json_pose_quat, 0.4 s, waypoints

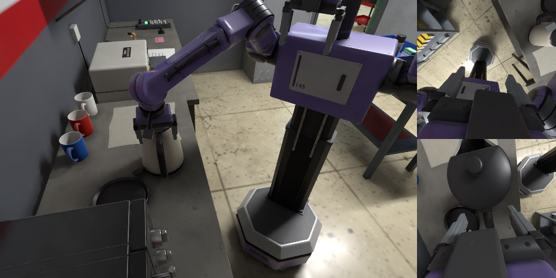R 558 -363 1096, -17 -17 -97, -70 71 0, 94. L 357 -34 1395, 0 0 -100, 0 -100 0, 94. Camera 977 100 1613, -63 -41 -66, -55 84 0
{"right": {"position": [0.558, -0.363, 1.096], "rotation": [0.113, 0.375, -0.919, 0.048], "gripper": 0.094}, "left": {"position": [0.357, -0.034, 1.395], "rotation": [0.000, 1.000, 0.000, 0.000], "gripper": 0.094}}

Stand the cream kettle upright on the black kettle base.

{"right": {"position": [0.556, -0.364, 1.033], "rotation": [0.112, 0.379, -0.917, 0.048]}, "left": {"position": [0.357, -0.033, 1.395]}}
